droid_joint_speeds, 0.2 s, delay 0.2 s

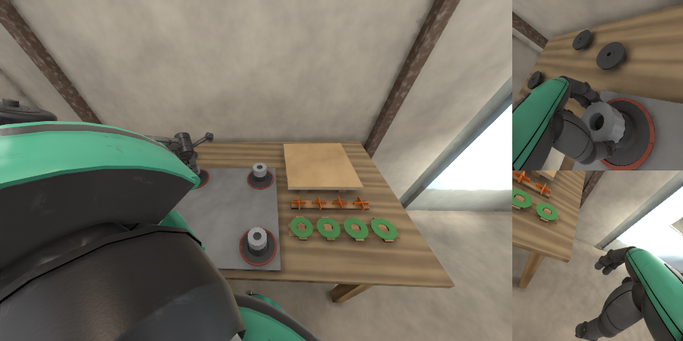R joints 28 108 -39 126 94 -32 2, 400 -338 217, 1 1 -100, 91 42 1, 84, tips 15 -3 124, 24 96 125, 6 96 125, -10 40 66, -22 39 59. L joints 80 106 -111 101 42 -58 108, 254 667 67, 1 0 -100, -4 -100 -1, 49, tips 16 -14 124, 23 -79 125, 5 -77 125, -10 -42 56, -22 -42 51. Torso joints 304. Base. Head 45 42. Camera 86 57 584, 48 53 -70, 71 -71 -5

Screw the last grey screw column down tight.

[0.00, 0.00, 0.00, 0.00, 0.01, 0.00, -0.01, 0.12, 0.000, 0.000, 0.000, 0.000, 0.000, 0.000, 0.000, 0.000, 0.000, 0.000, 0.000, 0.000, 0.000, 0.000, 0.000, -0.08, 0.12, 0.01, 0.05, -0.14, 0.37, -0.31, 0.64, 0.000, 0.000, 0.000, 0.000, 0.000, 0.000, 0.000, 0.000, 0.000, 0.000, 0.000, 0.000, 0.000, 0.000, 0.000, 0.000, 0.000, 0.000, 0.00, 0.00, 0.00]
